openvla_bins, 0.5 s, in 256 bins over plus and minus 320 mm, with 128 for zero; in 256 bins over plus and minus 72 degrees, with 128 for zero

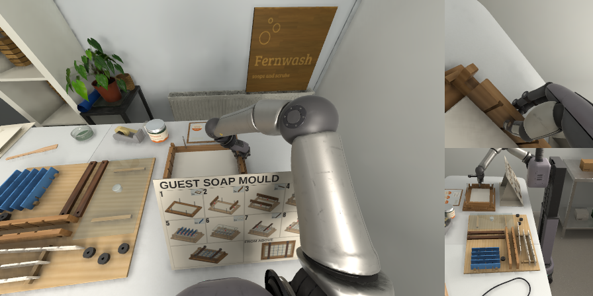R 75 37 639, 1 66 75, 100 -3 1, 9, tips 13 28 105, 21 49 106, 5 50 105, -9 36 47. Base. Head -6 49. Camera 565, 0 -66 -75

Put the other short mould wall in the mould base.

127 117 116 128 127 127 81 127 120 129 129 135 128 128 134 129 128 127 130 128 128 128 128 128
